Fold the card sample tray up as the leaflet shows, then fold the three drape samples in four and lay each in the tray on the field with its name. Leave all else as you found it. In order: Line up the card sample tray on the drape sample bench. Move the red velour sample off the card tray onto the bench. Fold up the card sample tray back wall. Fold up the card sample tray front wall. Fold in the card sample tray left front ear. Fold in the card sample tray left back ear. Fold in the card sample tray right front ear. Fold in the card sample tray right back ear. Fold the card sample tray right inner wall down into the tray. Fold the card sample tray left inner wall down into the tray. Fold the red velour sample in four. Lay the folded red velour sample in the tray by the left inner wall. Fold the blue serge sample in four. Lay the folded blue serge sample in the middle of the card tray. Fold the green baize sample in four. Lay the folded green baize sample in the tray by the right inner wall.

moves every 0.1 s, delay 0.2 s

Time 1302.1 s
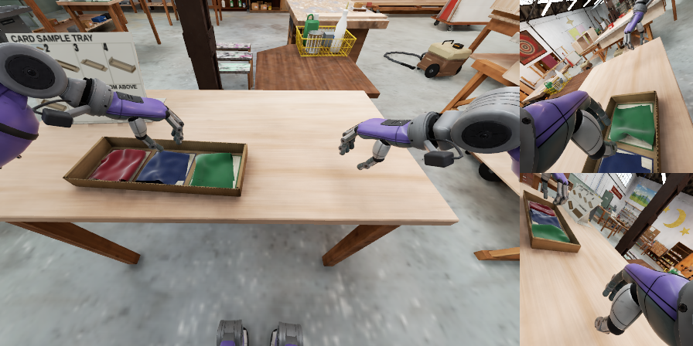C551 R560579327492599511447486583040t515520624i521574625m504575625r487575622e623534243 L444572335506600503418507443030t515476624i521430625m504431625r487430621e382545261

hold
L500499500
hold
hold
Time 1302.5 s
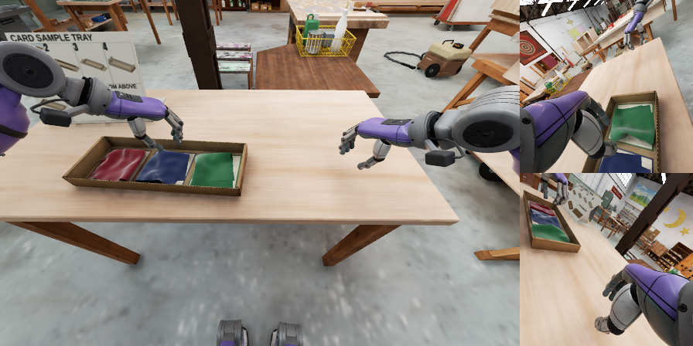C551 R560579327492599511447486583040t515520624i521574625m504575625r487575622e623534243 L443572334506600504418507443030t515476624i521430625m504431625r487430621e381539260

L504506500499504503500
L508513501498509505500
L510516502497511506500
L509516502497510506500
L509516501497510506500
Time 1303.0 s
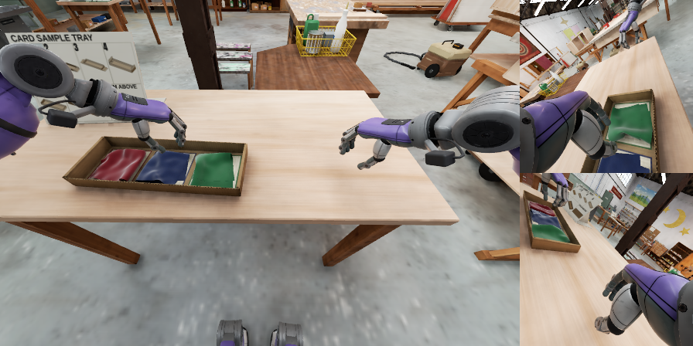C551 R560579327492599511447486583040t515520624i521574625m504575625r487575622e623534243 L445575335502600501414502450030t515476624i521430625m504431625r487430621e383542265

L509516500498511507500
L509515501498511507500
L510515501497511506500
L510516501497510506500
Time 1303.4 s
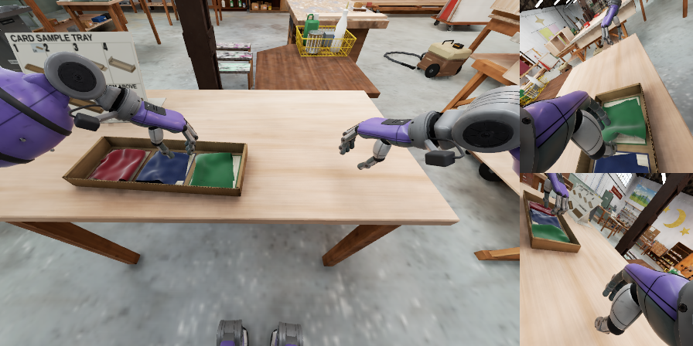C551 R560579327492599511447486583040t515520624i521574625m504575625r487575622e623534243 L449582335492600498407492463030t515476624i521430625m504431625r487430621e388545271

L509516501498510506500
L505516501498507504500
L501516501499504501500
L498517500500502500500
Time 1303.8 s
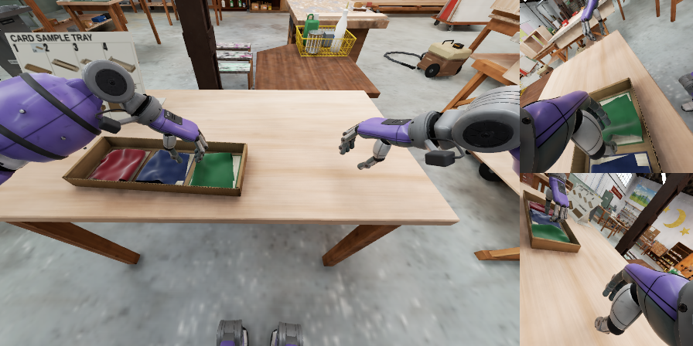C551 R560579327492599511447486583040t515520624i521574625m504575625r487575622e623534243 L452588335484599496404484476030t515476624i521430625m504431625r487430621e392548276

L498516500501502500500
L498512500500502500500e499500498
L497508500500502500500
L496505501
